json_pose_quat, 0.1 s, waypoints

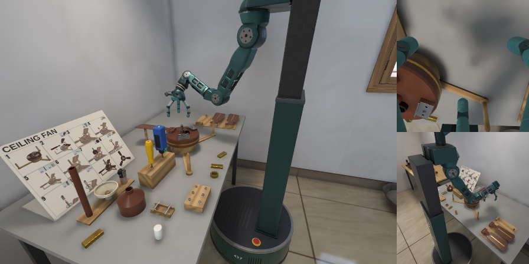R 523 -17 870, 3 9 -100, -47 -88 -9, 124, tips 0 -70 152, 60 35 153, -61 35 152. Base. Camera -124 932 1249, 43 -81 -41, -89 -46 -3
{"arm": {"position": [0.523, -0.017, 0.870], "rotation": [0.046, -0.970, 0.241, -0.005], "gripper": 0.124, "thumb": [0.000, -0.070, 0.152], "index": [0.060, 0.035, 0.153], "middle": [-0.061, 0.035, 0.152]}, "base": [0.000, 0.000, 0.000]}

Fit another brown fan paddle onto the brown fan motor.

{"arm": {"position": [0.508, -0.047, 0.865], "rotation": [0.041, -0.960, 0.277, -0.006], "gripper": 0.123, "index": [0.061, 0.035, 0.152]}, "base": [0.001, 0.000, -0.001]}
